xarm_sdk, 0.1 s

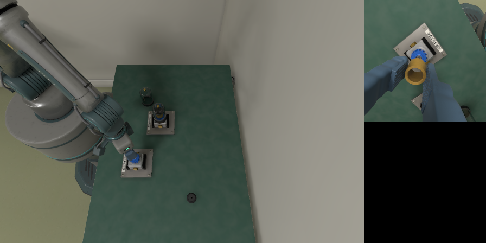R 321 -252 1004, 0 0 -100, -45 89 0, 29. Base. Camera 474 -535 1695, 8 46 -89, 99 -15 0
arm.set_servo_cartesian([321.3, -251.8, 1004.0, 179.8, 0.2, -153.0])
arm.set_gripper_position(272)
base.move(0.0, 0.0, 0.0)

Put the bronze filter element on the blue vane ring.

arm.set_servo_cartesian([321.8, -251.9, 1001.4, 179.9, 0.2, -153.0])
arm.set_gripper_position(219)
base.move(0.1, 0.1, 0.0)
